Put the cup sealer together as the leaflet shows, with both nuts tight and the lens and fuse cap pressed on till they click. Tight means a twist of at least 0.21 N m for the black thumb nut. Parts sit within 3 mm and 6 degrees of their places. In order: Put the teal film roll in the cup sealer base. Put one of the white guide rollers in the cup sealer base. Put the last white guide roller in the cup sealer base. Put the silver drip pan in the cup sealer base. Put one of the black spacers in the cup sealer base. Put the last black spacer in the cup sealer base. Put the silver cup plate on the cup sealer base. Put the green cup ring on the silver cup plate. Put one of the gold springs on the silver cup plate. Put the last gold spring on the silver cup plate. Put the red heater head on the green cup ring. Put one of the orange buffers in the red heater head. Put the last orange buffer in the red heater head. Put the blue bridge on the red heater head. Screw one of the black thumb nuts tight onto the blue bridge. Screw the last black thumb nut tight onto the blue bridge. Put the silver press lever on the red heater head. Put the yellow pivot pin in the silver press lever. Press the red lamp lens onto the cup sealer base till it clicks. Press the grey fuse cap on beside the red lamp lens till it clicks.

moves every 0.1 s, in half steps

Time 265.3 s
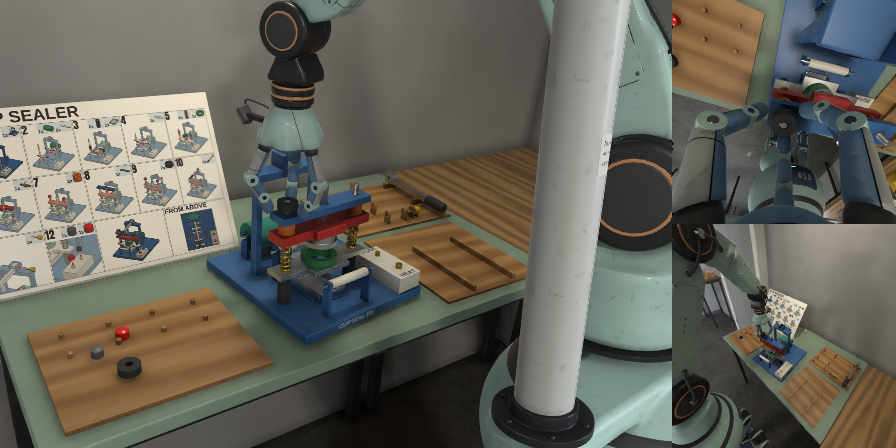C525 R486594465500600500587500550042t500471646i525514646m475514646e544474433

R501500498500398500500
R501500498500398500500
R500498500500398500500
R500498500500400500500
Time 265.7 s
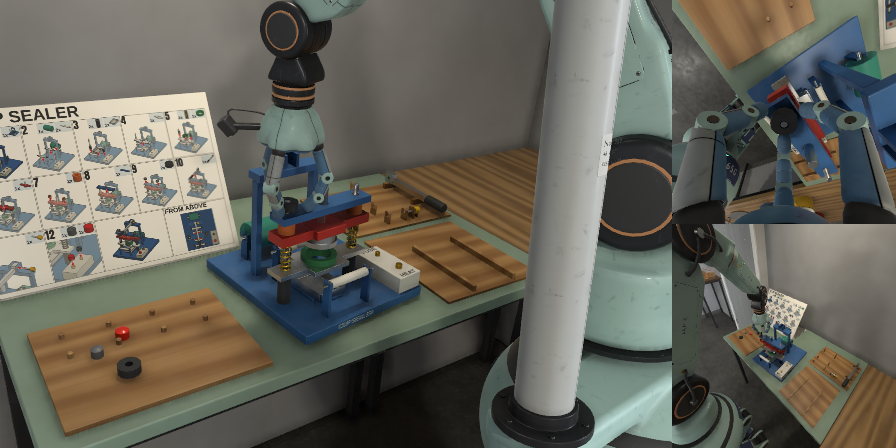C525 R486593464500600500528500596042t500471646i525514646m475514646e545474433

R500500500500398500500
R500500500500398500500
R500500500500396500500
R499502502500398500500
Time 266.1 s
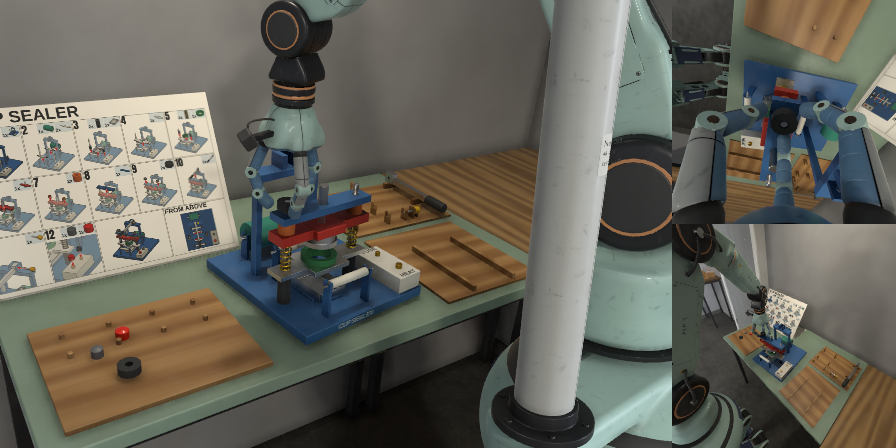C525 R486593464499600500453500588042t500471646i525514646m475514646e545474433

R499502502501400498500
R500500500501400498500
R500500500500398500500
R500500500500396500500
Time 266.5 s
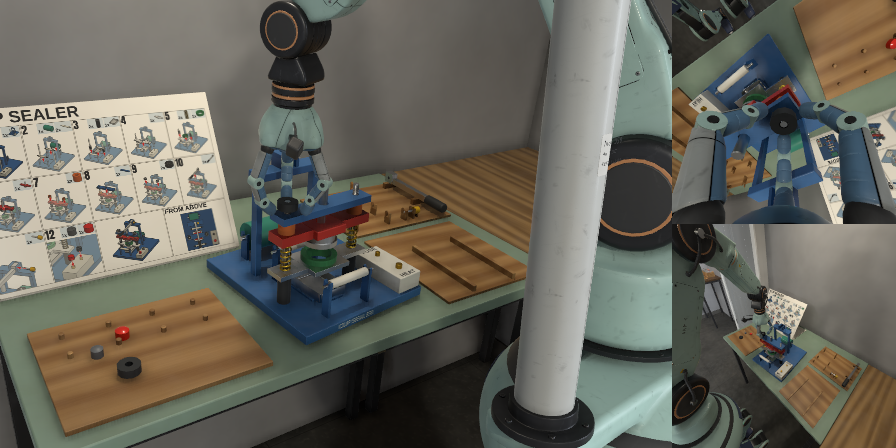C525 R486594465500600500405500531042t500471646i525514646m475514646e545474433

R500500500500398500500
R500498500500400500500
R500500500500398500500
R502500501500396500500
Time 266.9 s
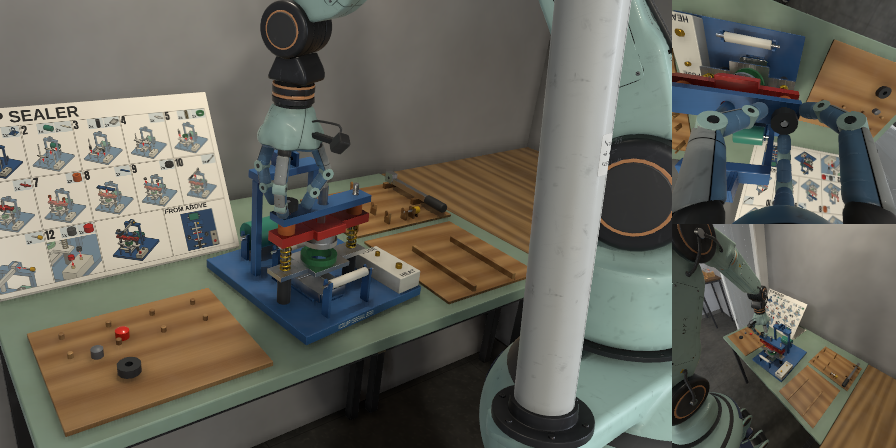C525 R486594465499600500410499456042t500471646i525514646m475515646e545474433

R502500501500398500500
R501500498500400500500
R498500499501398498500
R500500500502398501500
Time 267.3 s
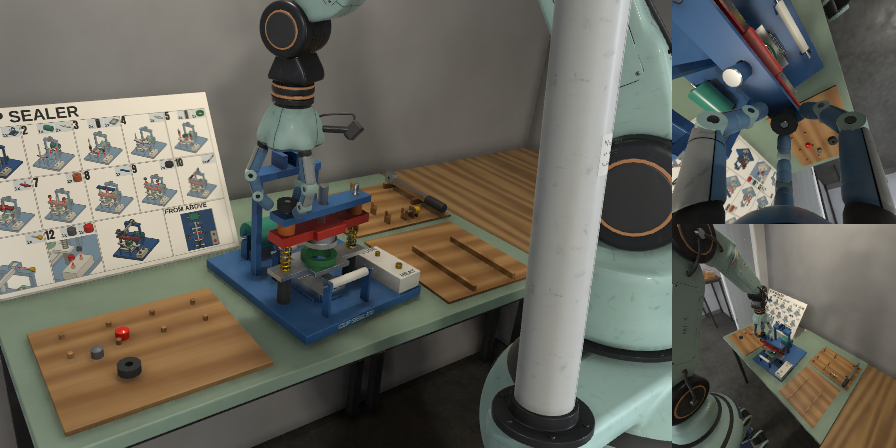C525 R486594465500600500466500406042t500471646i525514646m475515646e545474433

R500500500502398501500
R500500500500400500500
R500500500500398500500
R500500500500400500500
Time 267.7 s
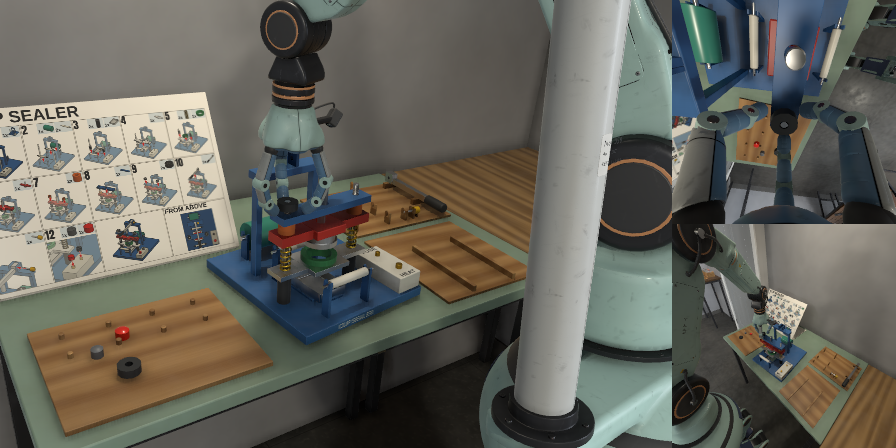C525 R486594465500600500540500408042t500471646i525514646m475515646e545474433

R501498498500420500500
R501500498500440500500
R500500500500468500500
hold
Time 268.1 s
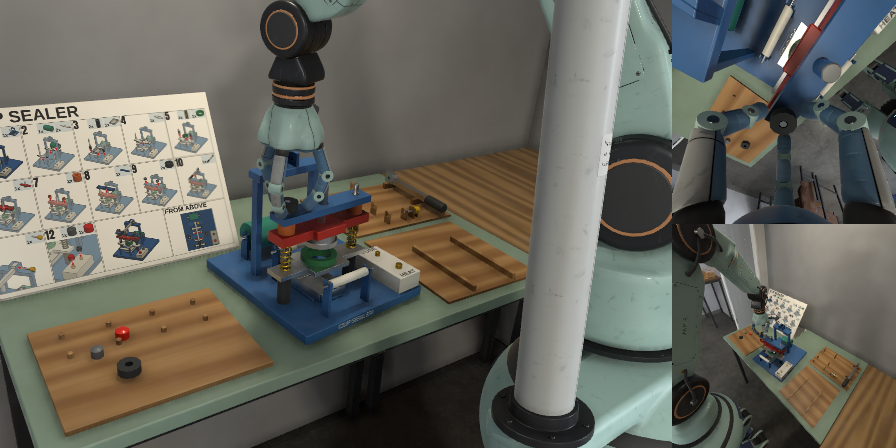C525 R486593464500600500570500429042t500471646i525514646m475514646e545474433

hold
hold
Rt500504500i496498500m503498500
hold
Rm503498500
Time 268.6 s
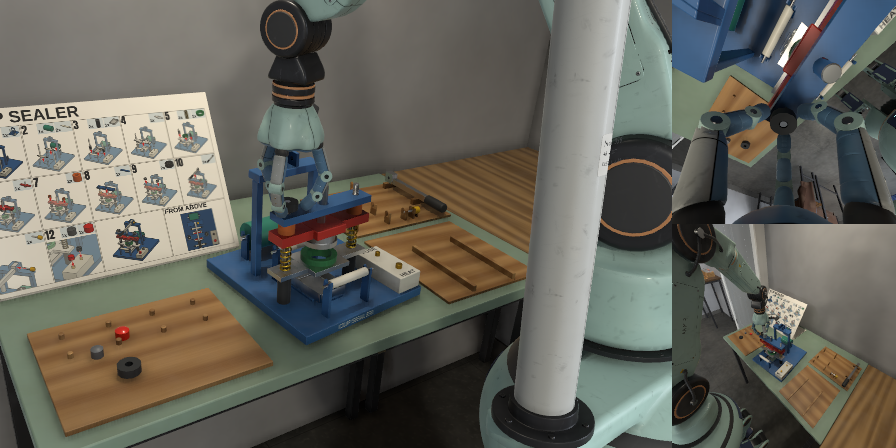C525 R486593464500600500570500429036t500474646i522513646m477513646e545474433

Rt500504500i496498500m503498500
Rm503498500
Rt500504500i497498500m503498500
Rt500504500i496498500m503498500
Rt500499500m499500500
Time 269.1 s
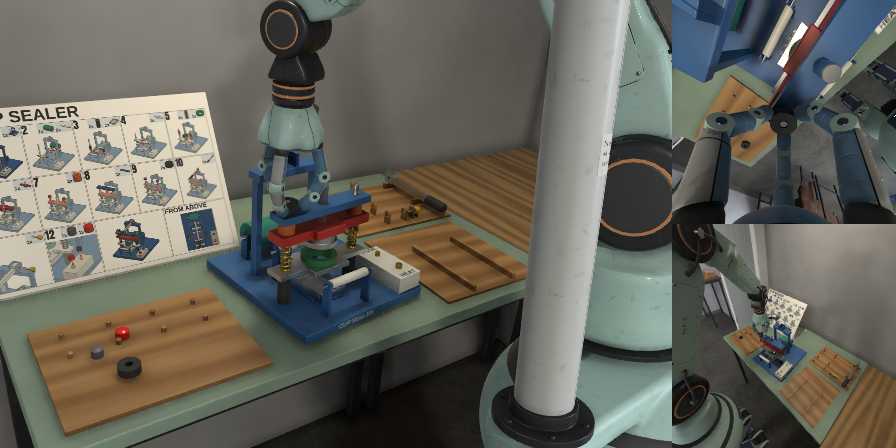C525 R486593464500600500570500429029t500478646i519511646m480511646e545474433

R500500500500512500500t500501499i498499499m503499499
R500500500500532500500t500506497i492495496m509495496
R500500500500556500500t500510496i489494494m512493494
R500500500500582500500t500509497m511493495
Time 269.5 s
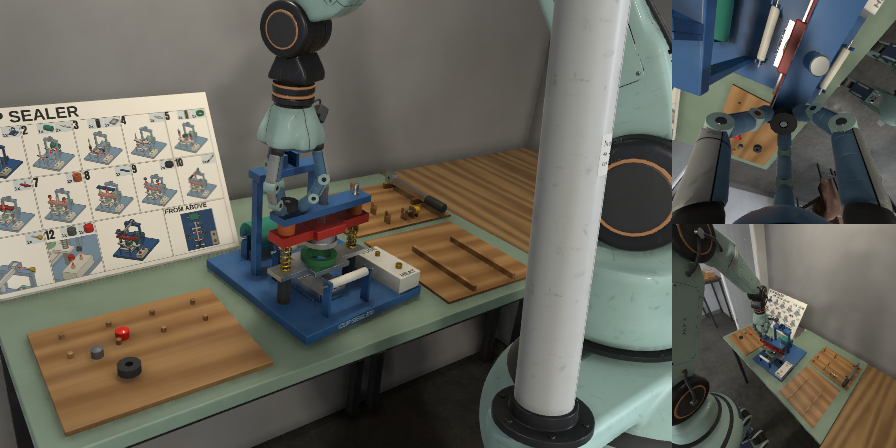C525 R486593464500600500551500414026t500478646i518510646m482511646e545474433

R500500500500596500500m510493495
R500500500500602500500i489495495
R500500500500602500500t500510496i487494494m512492494
R500498500500602500500t500511495i485493492m513491493
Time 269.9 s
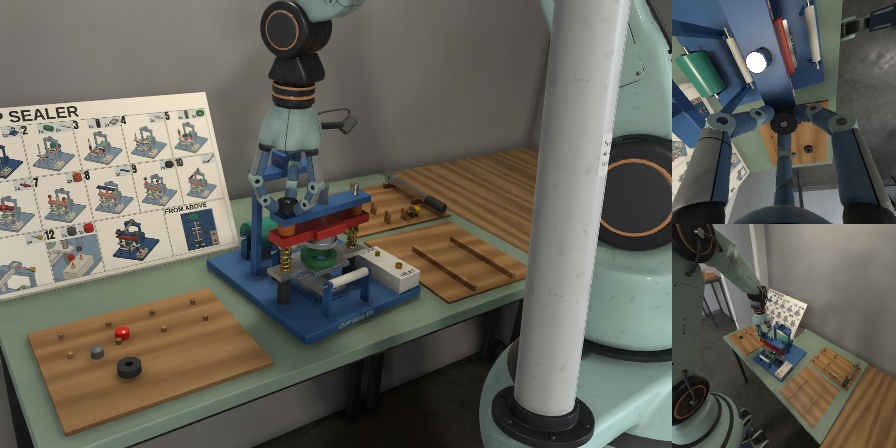C525 R486594464500600500480500402026t500479646i518510646m482511646e545474433

R500498500500604500500i485492492m514490493
R500500500500602500500
R500500500500600500500
R500498500498600499500
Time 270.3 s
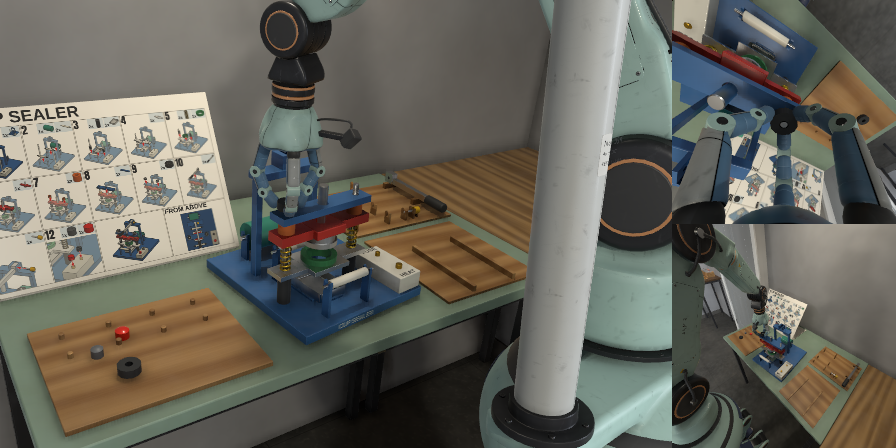C525 R486594464500600501418500443025t500479646i518510646m482511646e545474433

R500500500498604499500
R500500500500602500500
R500500500500602500500
R500500500500602500500
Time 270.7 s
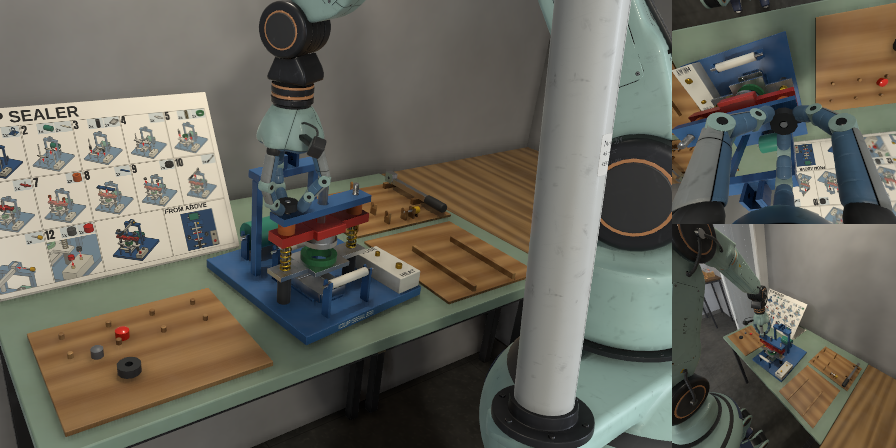C525 R486594464500600500401500517025t500479646i518510646m482510646e544474433

R500500500500602500500
R500498500500602500500
R500498500500604500500
R500500500500602500500
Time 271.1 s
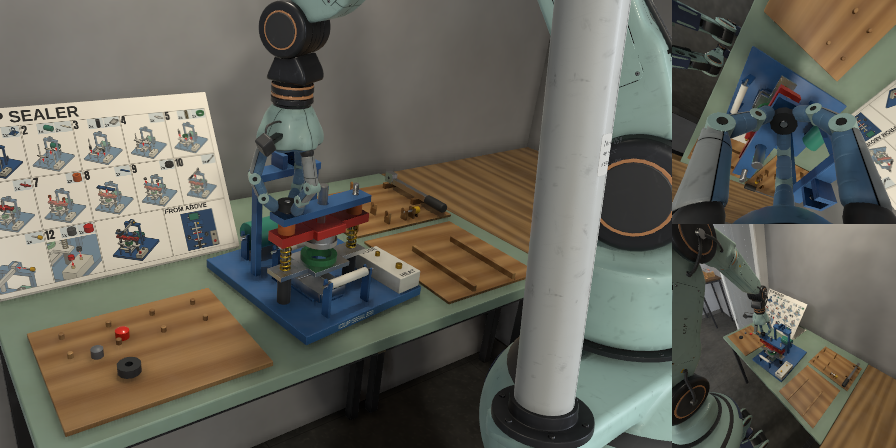C525 R486594464500600500441500581025t500479646i518510646m482510646e544475433

R500500500502602501500
R500500500502602501500
R500500500499604502500
R500500500499604502500
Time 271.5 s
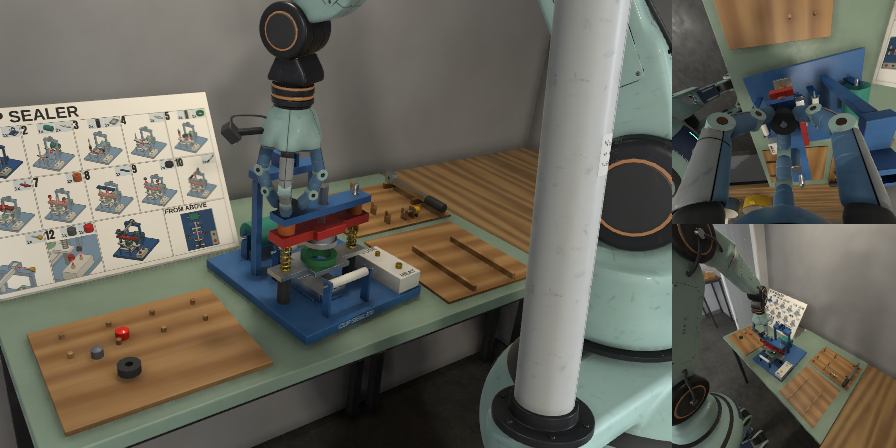C525 R486594464500600500514500599025t500479646i518510646m482510646e545474433

R500500500500600500500
R500500500500602500500
R500500500500600500500
R500500500500602500500
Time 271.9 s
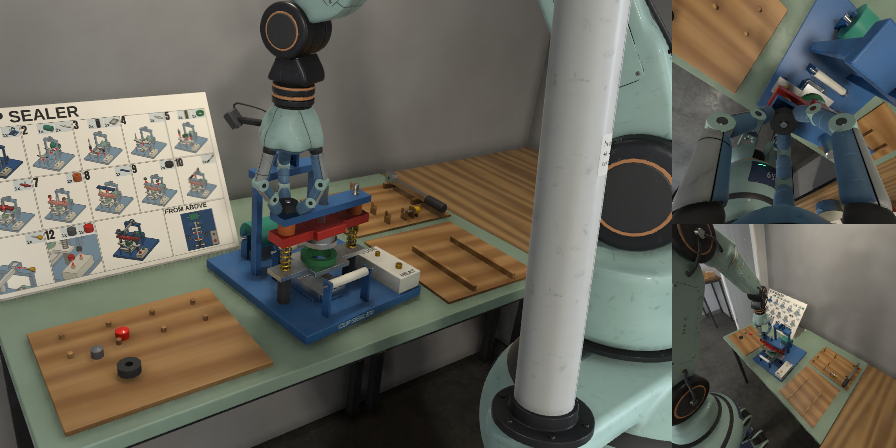C525 R486594464500600500579500562025t500479646i518510646m482510646e545474433

R500500500500602500500
R500500500500602500500
R500500500500590500500
R500500500500568500500
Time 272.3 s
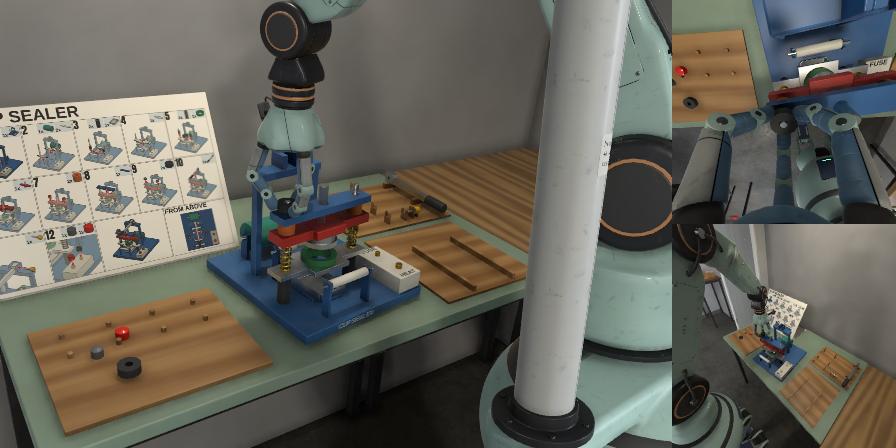C525 R486594464500600500600500494025t500479646i518510646m482510646e545474433

R500500500500546500500
R500500500500520500500
hold
R500500500500500500500
hold
Rt500506498i492496497m507495497
Rt500499500i499500500m501500500
Rt500498500i502501500m498501500
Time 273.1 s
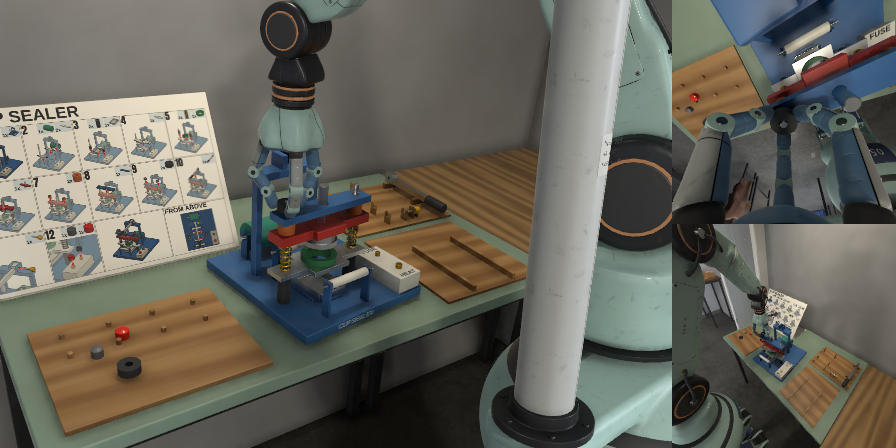C525 R486594464500600500596500473027t500478646i518510646m481511646e545474433

Rt500496500i503502500m497502500
Rt500494500i506504500m495503500
Rt500494500i506504500m495503500
Rt500497500i504503500
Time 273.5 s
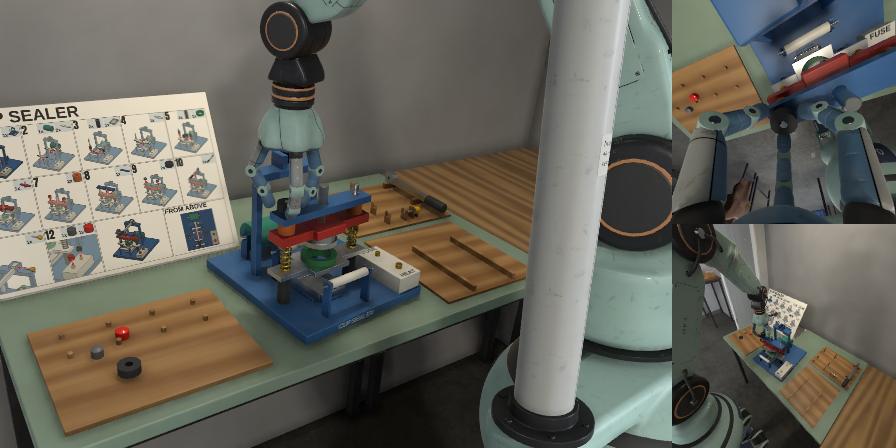C525 R486594464500600500596500473040t500472646i524514646m476514646e545474433

hold
R500500500500488500500
R500500500500468500500t500500501
R500500500500442500500
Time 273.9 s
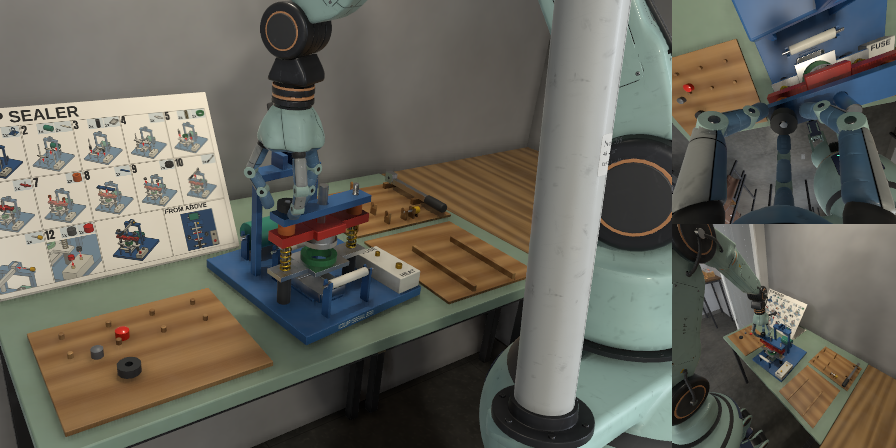C525 R486594464500600500600500490042t500471646i525515646m475514646e545474433

R500500500500418500500
R500500500500404500500
R500498500500400500500
R500498500500400500500
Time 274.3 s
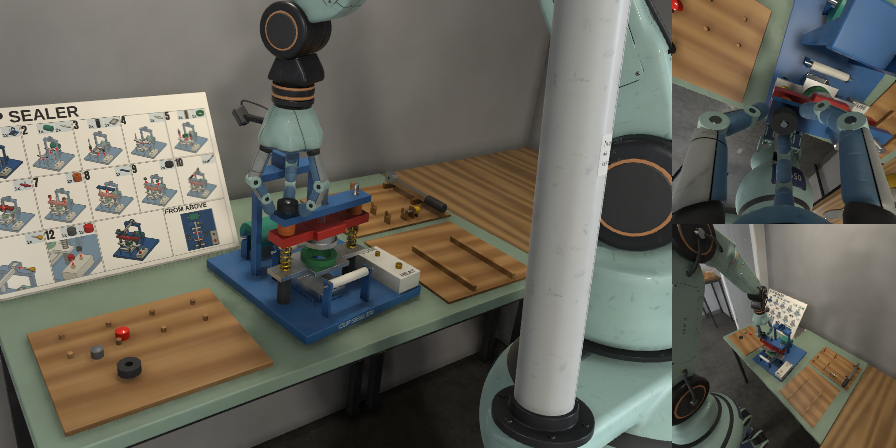C525 R486594464500600500582500558042t500471647i525515646m475514646e545474433

R499500502500400500500
R501500503500398500500
R502500501500398500500
R500500500500396500500
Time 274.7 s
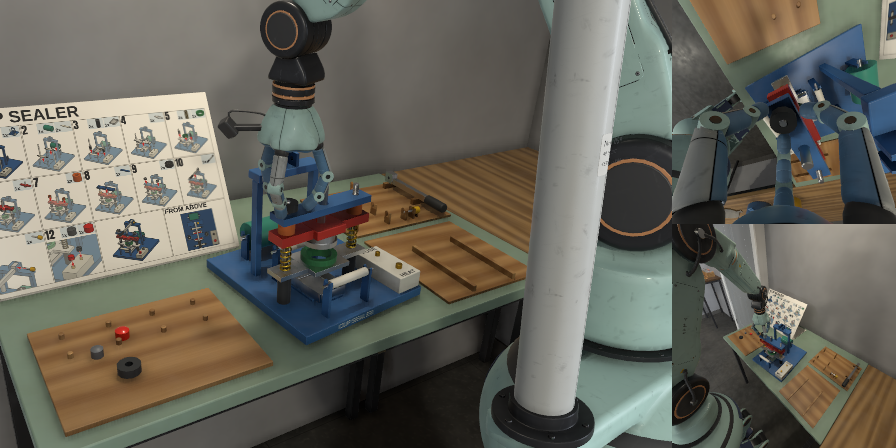C525 R487594465500600500518500598042t500471647i525515646m475514646e545474433

R498500499500398500500
R500500500500400500500
R500500500500398500500
R500500500500396500500
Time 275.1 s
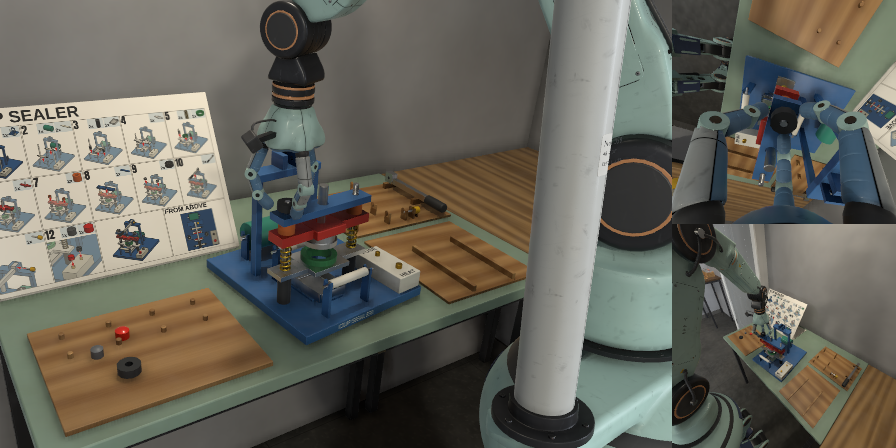C525 R486594465500600500445500583042t500471647i525515646m475514646e545474433

R500500500500398500500
R500500500500400500500
R500498500500400500500
R500498500500398500500
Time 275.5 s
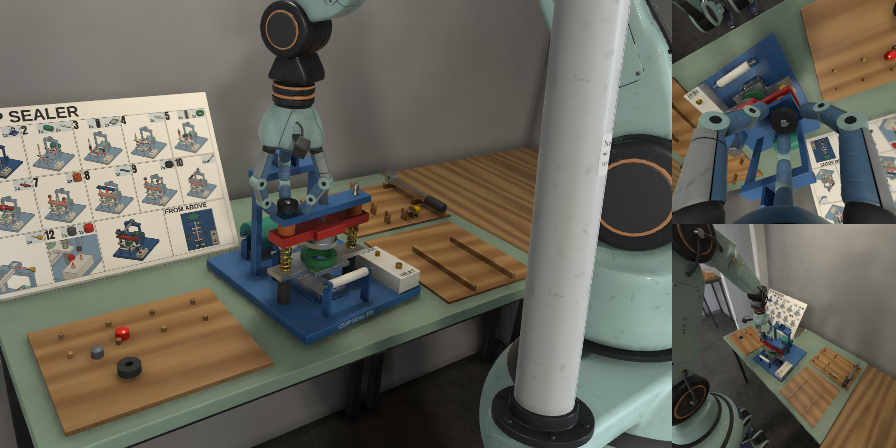C525 R486593465500600500403500522042t500471647i525515646m475514646e545474433

R500500500500398500500
R500502500500396500500
R500500500500398500500
R500500500500398500500
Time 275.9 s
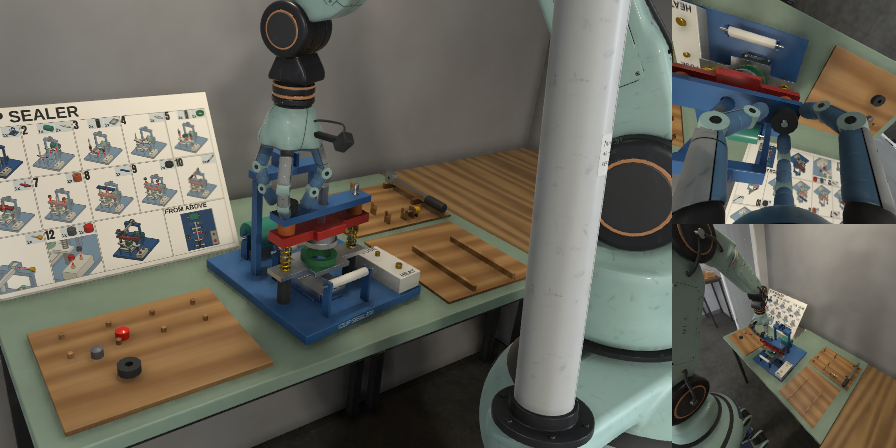C525 R486593465500600500415500448042t500471647i525515646m475514646e545474433

R500500500502398501500
R500500500502400501500
R500498500501398498500
R500498500501396498500
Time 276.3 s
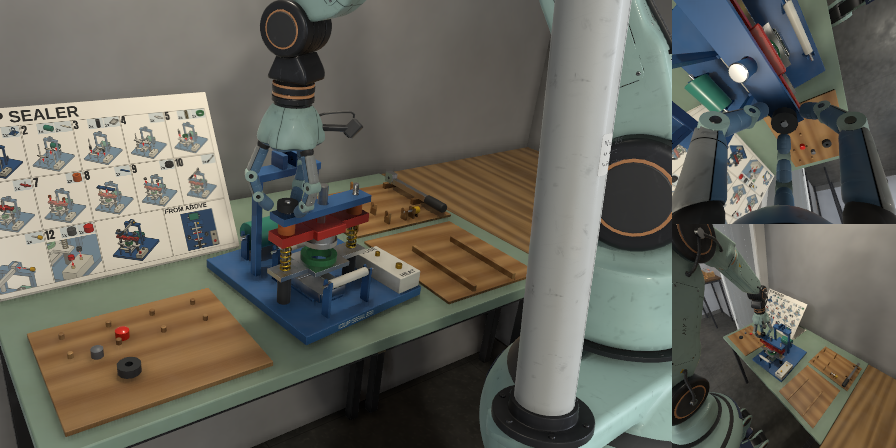C525 R486593465500600500474500403042t500471647i525515646m475514646e545474433

R500500500500396500500
R500500500500398500500
R500500500500398500500
R500500500500410500500
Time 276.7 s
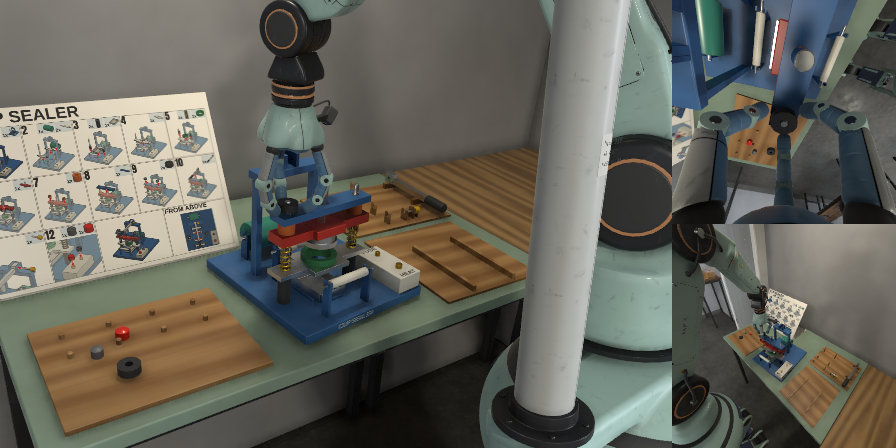C525 R486593465500600500548500412042t500471647i525515646m475514646e545474433

R500500500500432500500
R500500500500456500500
R500500500500480500500
hold
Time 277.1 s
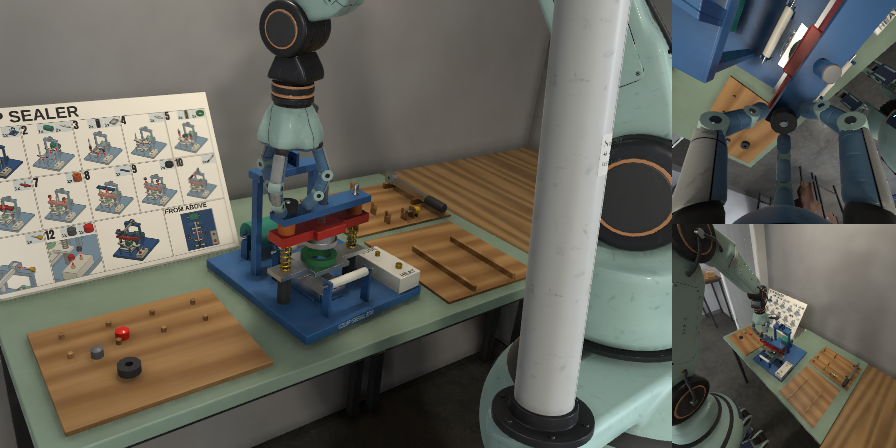C525 R486593465500600500570500429042t500471647i525515646m475514646e545474433

hold
Rt500506500i497498501m503498501
hold
Rt500506499i496498500m504498500
Rt500506500i495497500m505497500
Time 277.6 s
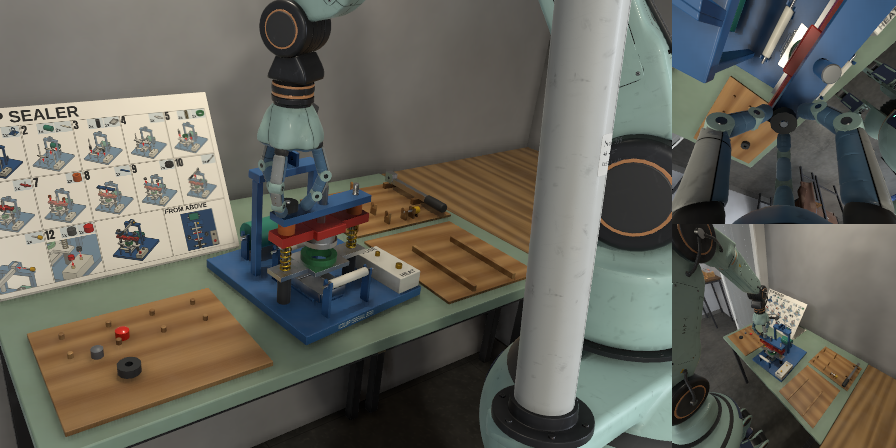C525 R486593465500600500570500429034t500477647i522513647m478513647e545474433

Rt500505500i495497500m505497500
Rt500499500i495497500m505497500
R500500500500504500500t500502499i499499499m501499499
R501502498500522500500t500507497i493496496m507496496
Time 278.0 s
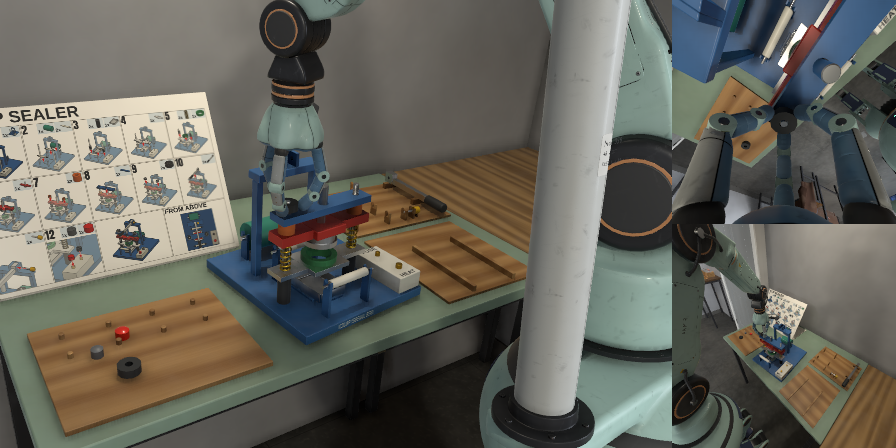C525 R486593464500600500569500428028t500478647i519511647m480511647e545474433

R500502500500544500500t500513495i487493493m513493493
R500500500500570500500t500515493i483491491m517490491
R500500500500592500500m516489492
R500500500500600500500t500514494m515488492
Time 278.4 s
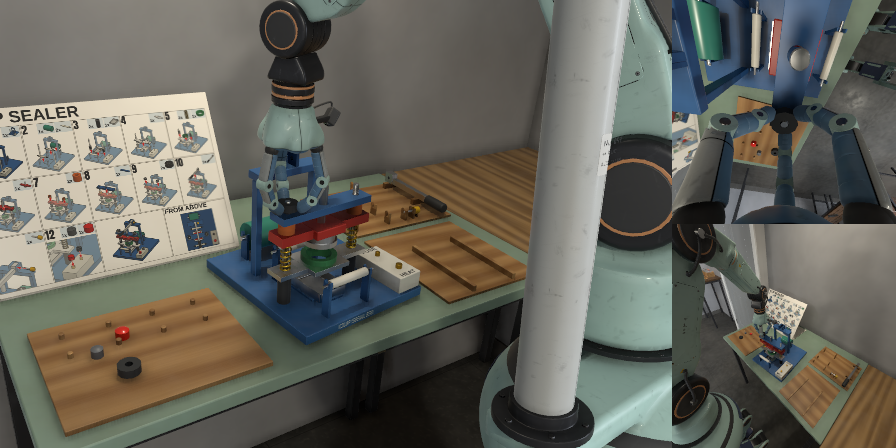C525 R486594465500600500527500404025t500481646i518510646m482512646e545474433

R501498498500600500500
R501498498500602500500
R500500500500602500500
R500500500500602500500
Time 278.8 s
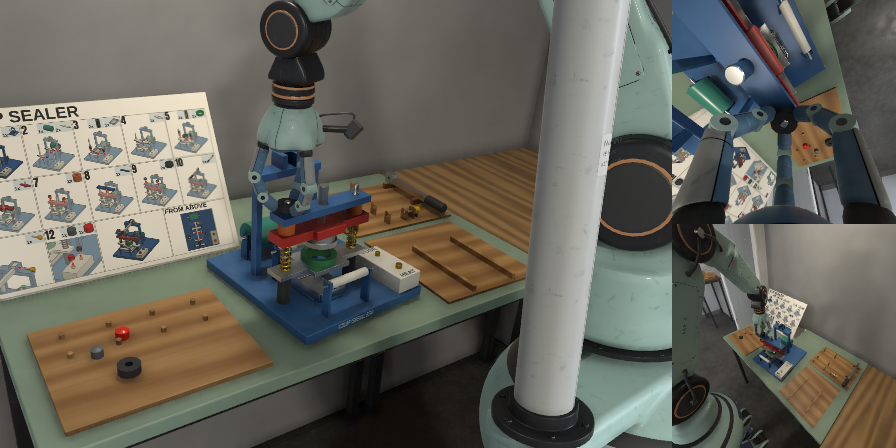C525 R486594464500600500452500412025t500480646i518510646m482511646e545474433

R500500500500600500500
R500500500500600500500
R500498500499604502500
R500498500499602502500
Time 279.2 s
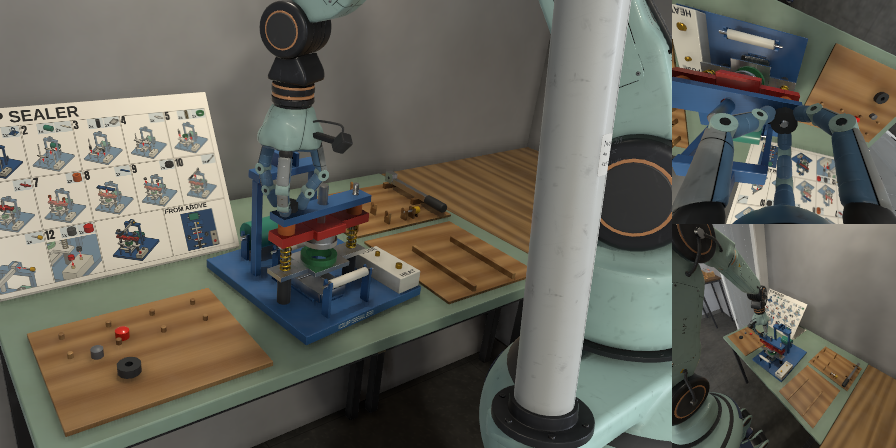C525 R486594464500600500405500469025t500480646i518510646m482511646e545474433

R500500500500602500500
R500500500500600500500m514487492
R499500502500602500500
R499500502500604500500
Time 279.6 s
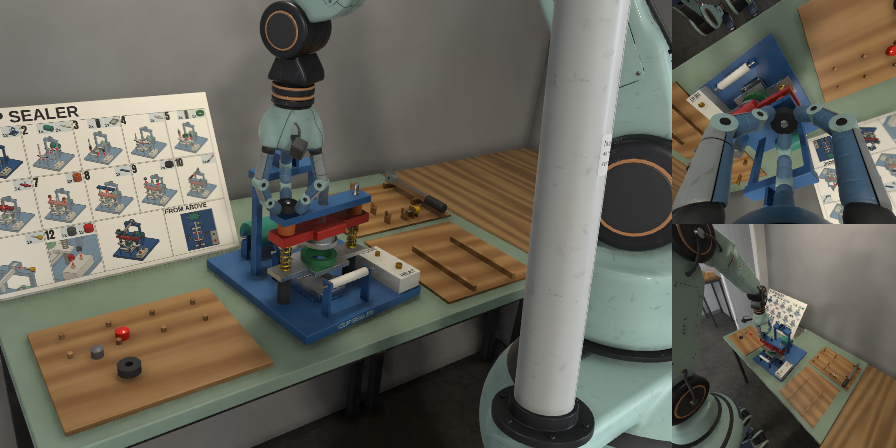C525 R486594464500600500410500544025t500480646i518510646m482511646e545474433

R499500502499602502500
R502500501499602502500
R502500501500602500500
R500500500500604500500
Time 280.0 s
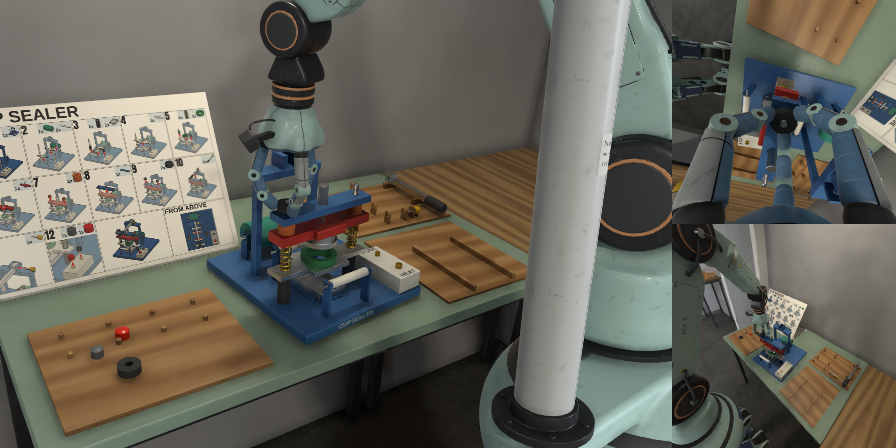C525 R486594464500600500466500594025t500480647i518510646m482511646e545474433

R500500500500602500500
R502500501500602500500
R502500501500602500500
R502500501500602500500
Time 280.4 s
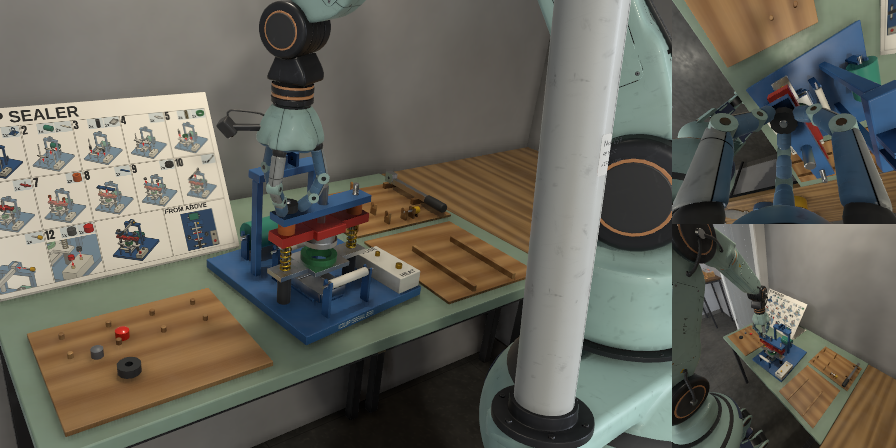C525 R486594464500600500541500591025t500480647i518510646m482511646e544474433

R502500501500602500500
R500500500500602500500i485490493
R500500500500602500500
R500500500500602500500
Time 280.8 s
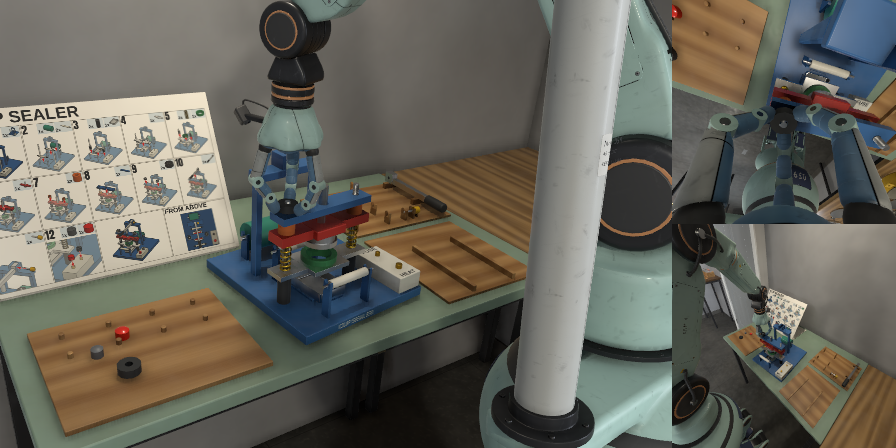C525 R486594464500600500593500537025t500480647i517510646m482511646e544474433

R500500500500598500500
R500500500500580500500
R500500500500558500500i486490492m514487492
R500500500500532500500
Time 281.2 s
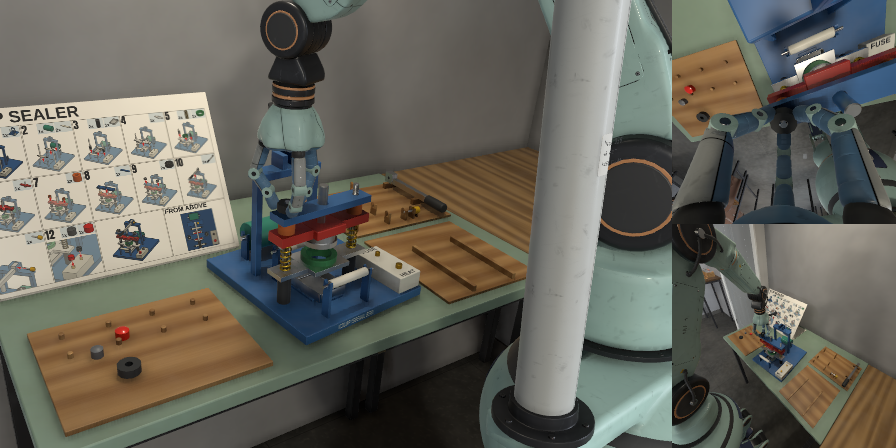C525 R486594464500600500597500478025t500480647i517510646m482511646e545474433

R500500500500510500500
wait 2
Rt500507497i493495496m507493496
Rt500501500i499500500m501500500
Rt500498500i502501500m498501500
Rt500496500i503502500m496502500
Rt500492500i507504500m493503500
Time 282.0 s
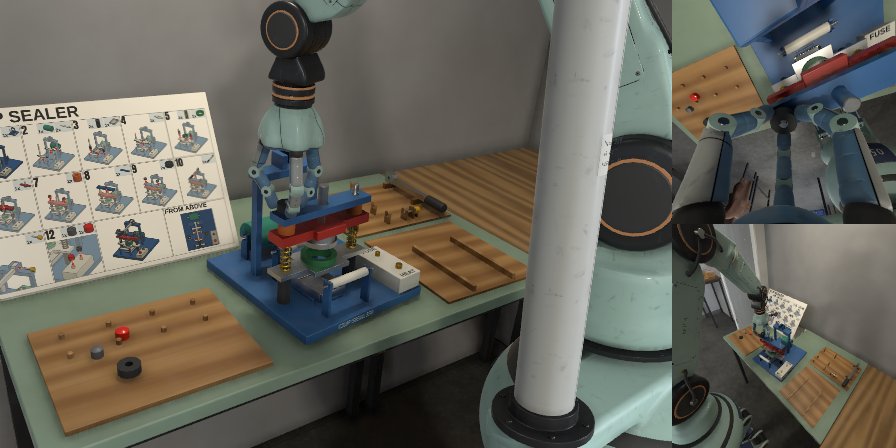C525 R486594464500600500596500473030t500477647i519512647m479512647e545474433

Rt500492500m493504500
Rt500495500m497502500
Ri502501500
R500500500500488500500t500501500
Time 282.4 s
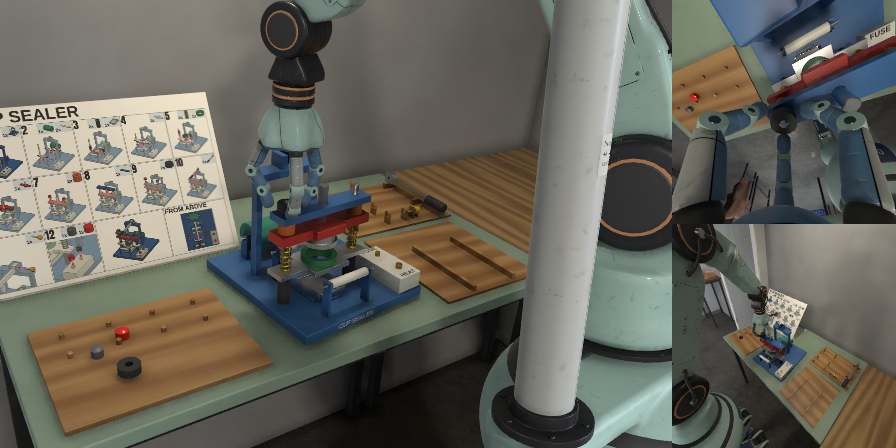C525 R486594464500600500596500473043t500470647i525515647m474515647e545474433

R500502500500468500500
R500502500500442500500
R500500500500418500500
R500498500500402500500
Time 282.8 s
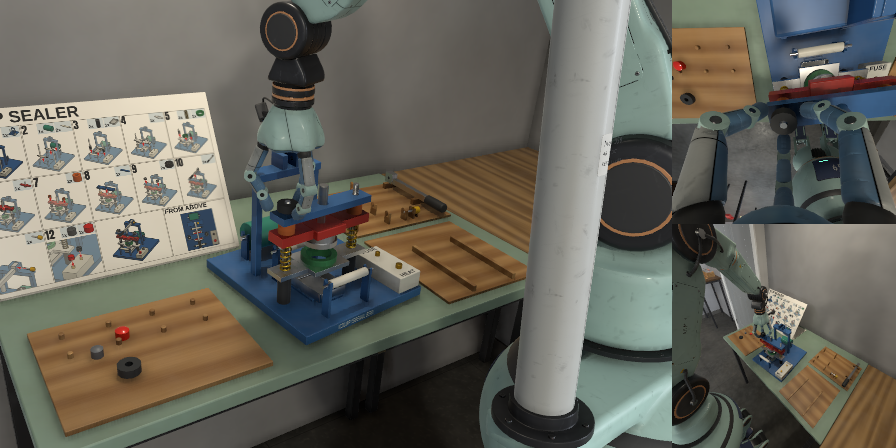C525 R486594464500600500599500515042t500471647i525515647m474515647e544475433

R500498500502398501500
R500500500502396501500
R500500500500396500500
R500500500500394500500
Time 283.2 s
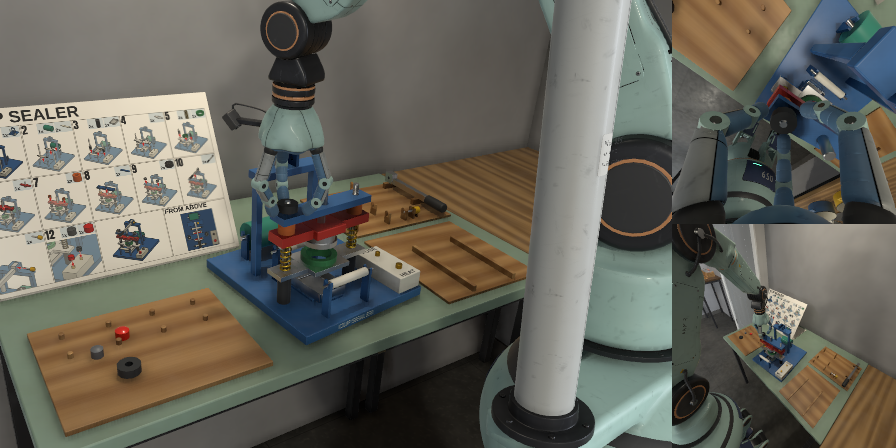C525 R486594464500600500561500579042t500471647i525515647m474515647e545474433

R500500500500396500500
R500500500500398500500
R500500500500398500500
R500500500500396500500
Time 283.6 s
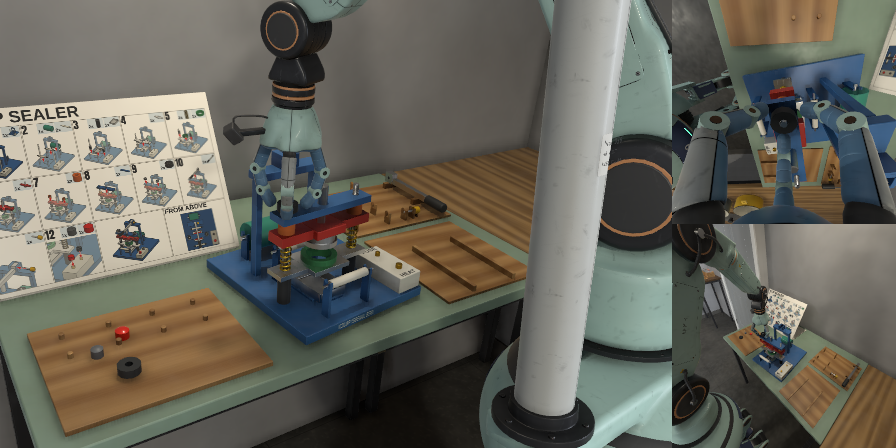C525 R486594464500600500488500599042t500471647i525515647m474515647e545474433

R500500500500396500500
R500500500500398500500
R500500500500396500500
R500500500501398498500
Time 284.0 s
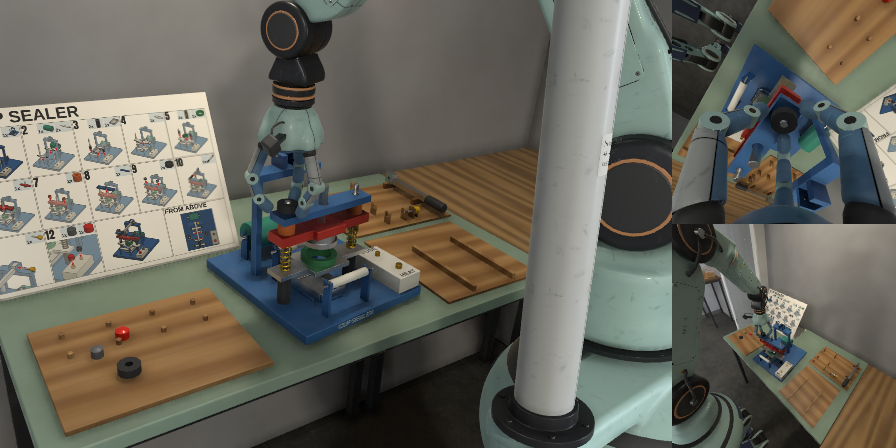C525 R486594464499600500422500562042t500471647i525515647m474515647e545474433

R500500500501396498500
R500500500500398500500
R500500500500396500500
R500500500500398500500
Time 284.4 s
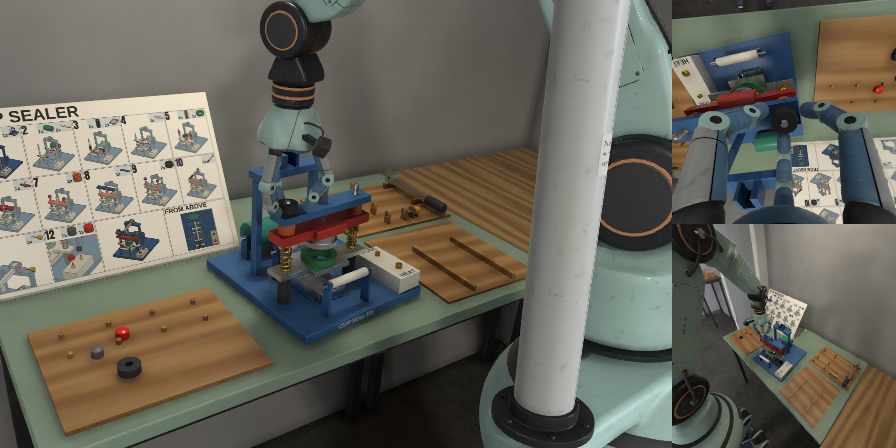C525 R486594465500600500401500490042t500471647i525515647m474515647e545474433

R500500500500396500500
R500500500500396500500
R500498500500396500500
R500498500500396500500
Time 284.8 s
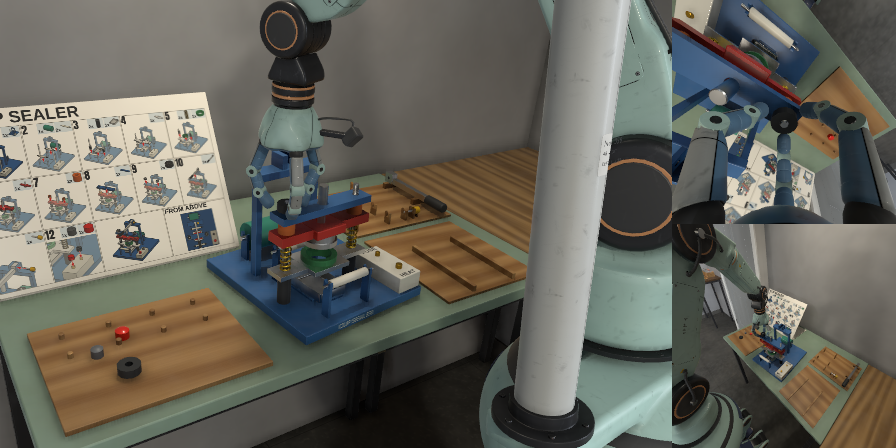C525 R486594464500600500437500422042t500471647i525515647m474515647e545474433

R499500502500398500500
R500500500500396500500
R500500500500396500500
R500500500502398501500
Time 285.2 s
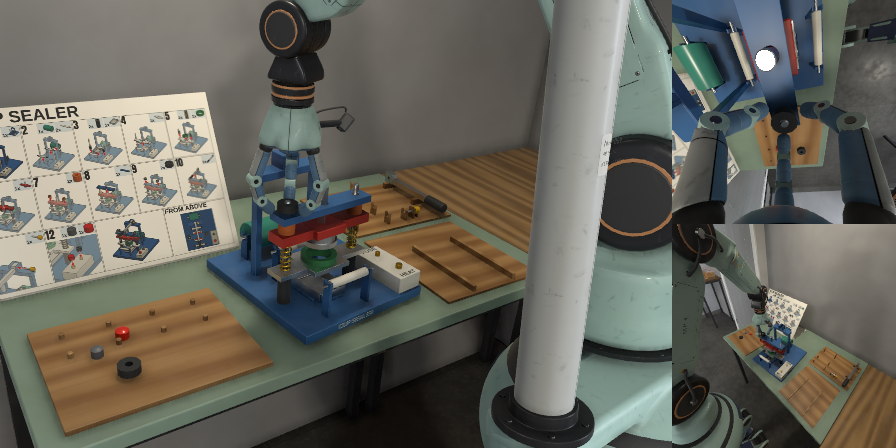C525 R486593465500600500509500400042t500471647i525515647m474515647e545474433

R500500500502396501500
R500500500500406500500
R500500500500430500500
R500500500500456500500
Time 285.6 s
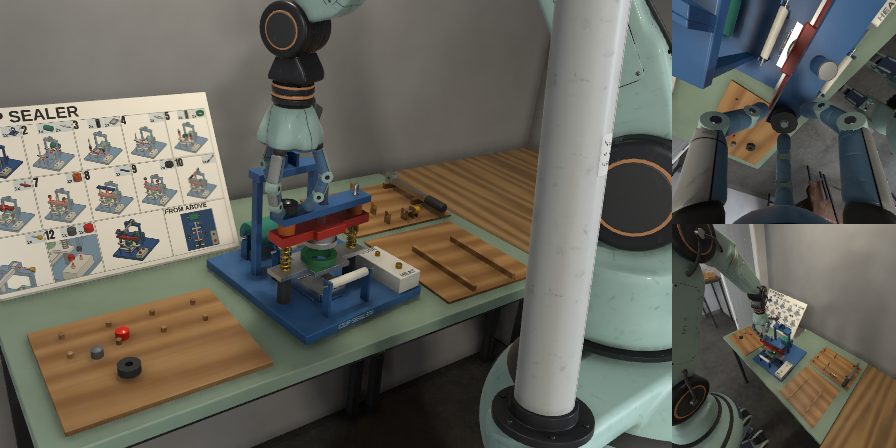C525 R486594465500600500569500427042t500471647i525515647m474515647e545474433

R500500500500480500500
hold
hold
Rt500506500i495497500m505498500
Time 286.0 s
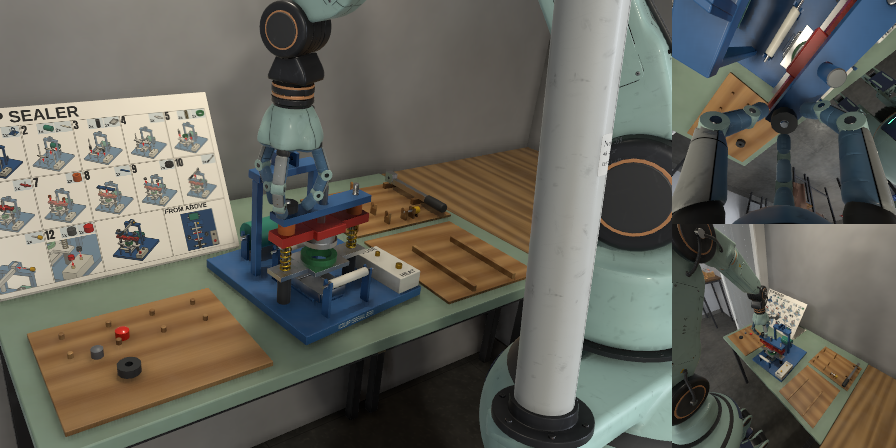C525 R486594465500600500575500434042t500471647i525515647m474515647e545474433

hold
Rt500506500m505497500
Rt500506500i495497500m505497500
Rt500506500i495497500m504497500
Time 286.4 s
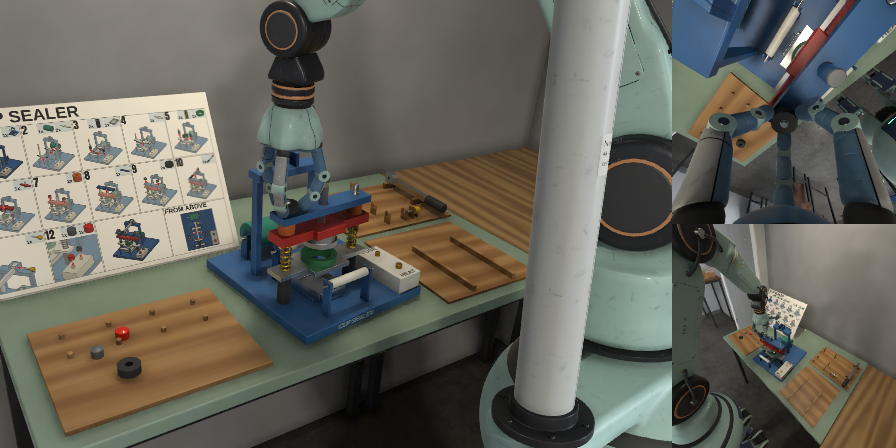C525 R486594465500600500575500434029t500479647i520512647m480512647e545474433

Rt500501500m505497500
R501500498500504500500t500504498i497498498m504498498
R501500498500520500500t500510495i490494494m511493494
R502500501500540500500t500517492i483490490m517490490
